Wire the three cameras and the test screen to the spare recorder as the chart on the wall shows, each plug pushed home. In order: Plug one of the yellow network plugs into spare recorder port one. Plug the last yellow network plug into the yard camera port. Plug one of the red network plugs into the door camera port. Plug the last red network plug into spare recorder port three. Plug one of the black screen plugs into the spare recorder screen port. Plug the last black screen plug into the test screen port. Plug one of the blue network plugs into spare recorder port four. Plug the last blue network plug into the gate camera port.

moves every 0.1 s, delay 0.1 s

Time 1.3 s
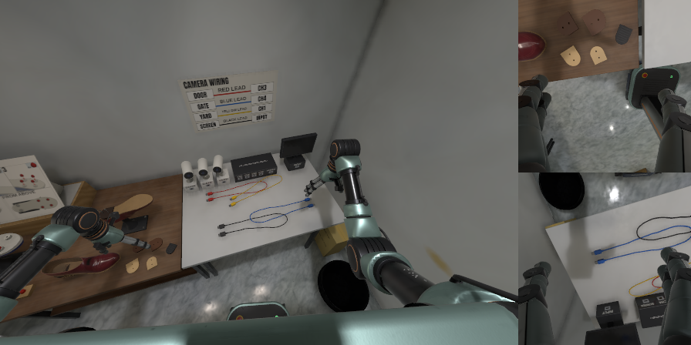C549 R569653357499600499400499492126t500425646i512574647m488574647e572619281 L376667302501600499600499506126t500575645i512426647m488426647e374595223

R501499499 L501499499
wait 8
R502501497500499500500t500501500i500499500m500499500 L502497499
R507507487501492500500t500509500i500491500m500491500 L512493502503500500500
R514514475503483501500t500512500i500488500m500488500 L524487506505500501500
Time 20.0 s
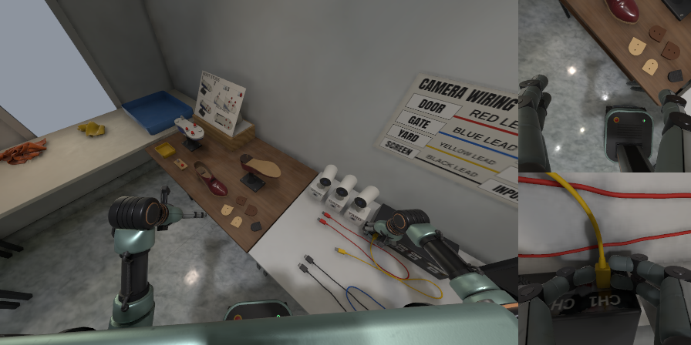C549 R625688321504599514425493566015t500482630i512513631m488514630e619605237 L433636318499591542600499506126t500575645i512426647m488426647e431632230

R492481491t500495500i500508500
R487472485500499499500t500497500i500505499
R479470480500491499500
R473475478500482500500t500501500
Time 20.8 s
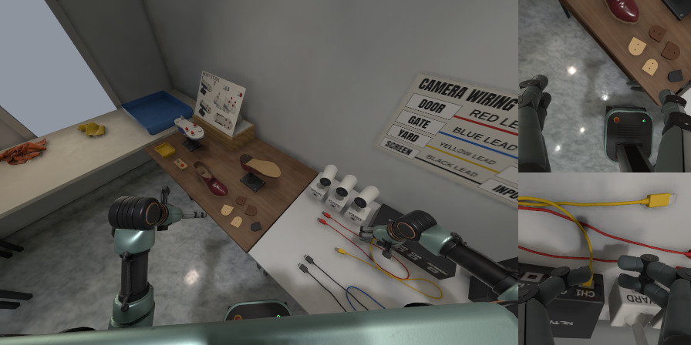C549 R610676312500599516405495530027t500477630i512521631m488522631e631588232 L433636318499591542600499506126t500575645i512426647m488426647e431632230

R481502497501466499500
R481502497501465499500
R481502496501466499500
R480503496501465499500
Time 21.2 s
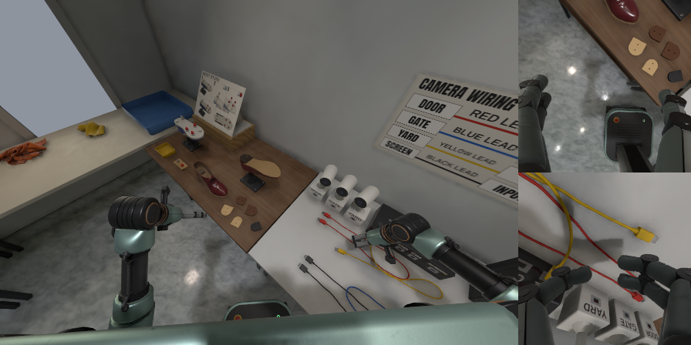C549 R602677311494599515402496481027t500478630i512521631m488522631e628593230 L433636318499591542600499506126t500575645i512426647m488426647e431632230

R480504496501465499500
R480504496501465499500
R481504496502465500500
R481504496502466500500
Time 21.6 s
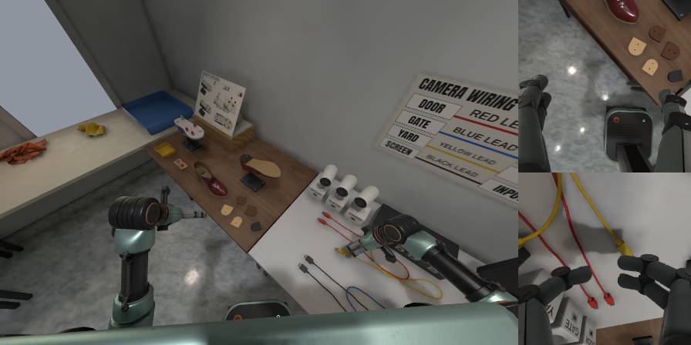C549 R594679309488599511423498437027t500478630i512521631m488522631e622601228 L433636318499591542600499506126t500575645i512426647m488426647e431632230

R484504496501470500500
R487503496501476500500
R490502497501482500500
R493501498501488500500
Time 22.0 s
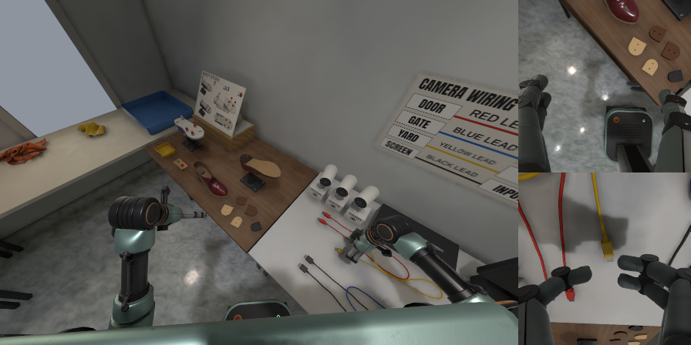C549 R588681308484598508454499411027t500478630i512521631m488522631e617607227 L433636318499591542600499506126t500575645i512426647m488426647e431632230

R497500499
R499500499500498500500
hold
R499499499
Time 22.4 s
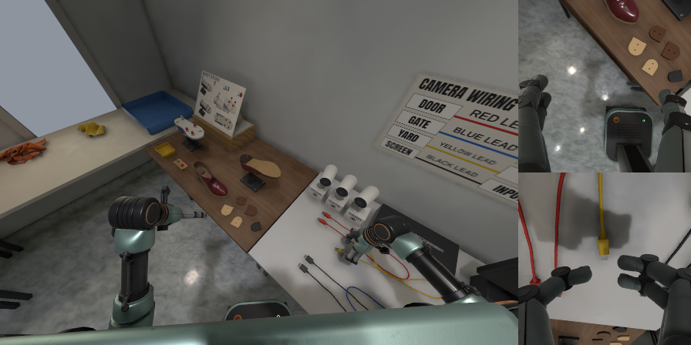C549 R587681308483598507461500408027t500478630i512521631m488522631e616608227 L433636318499591542600499506126t500575645i512426647m488426647e431632230

R499500499
R500507498
R501516498
R502523497499499500500
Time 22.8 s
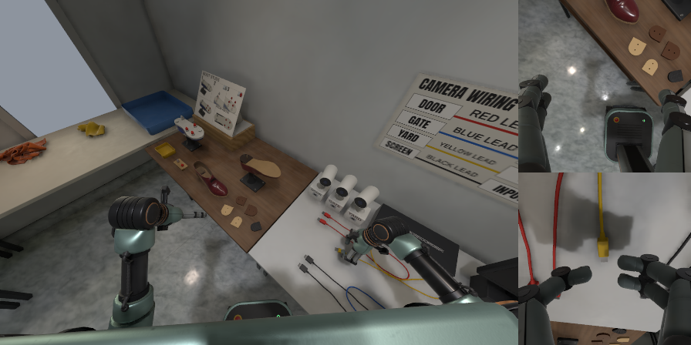C549 R587684307483598507461499408027t500478630i512521631m488522631e614610227 L433636318499591542600499506126t500575645i512426647m488426647e431632230

R502524497
R502521497
R501516498
R501510499
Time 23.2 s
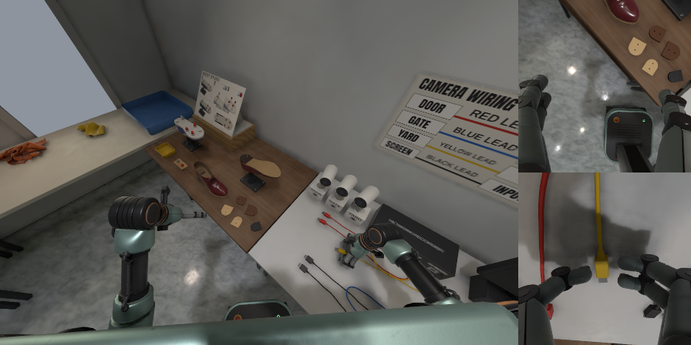C549 R588694307483598505461498408027t500478630i512521631m488522631e608615226 L433636318499591542600499506126t500575645i512426647m488426647e431632230

R500506499
R499503499
hold
hold
